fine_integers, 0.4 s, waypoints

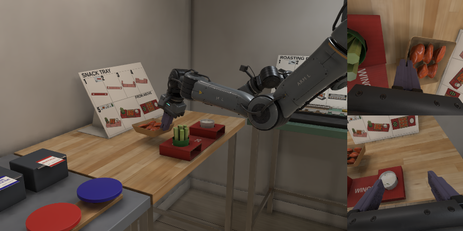R 525 -180 136, 82 0 -57, 0 -100 0, 94. L 678 80 78, 37 -7 -93, 91 -18 38, 2. Base. Camera 69 1076 461, 48 -83 -28, -87 -50 -1
52522,-17963,13625,27847,-42,14518,9400,67786,7968,7803,21769,17953,3537,226,0,0,0

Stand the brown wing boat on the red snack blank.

52620,-17922,13622,27796,-83,14549,9400,61738,1802,8037,20280,19751,3989,40,2,1,-1
